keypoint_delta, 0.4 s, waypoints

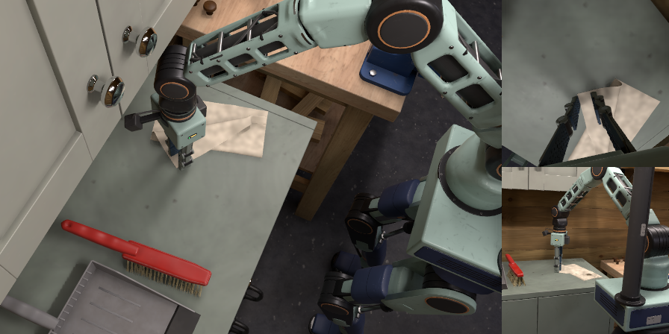R -46 958 495, 0 100 0, -57 -1 82, 27. Camera 981, 9 89 44, 99 -10 0

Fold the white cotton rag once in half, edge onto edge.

R498504504494500507505500491
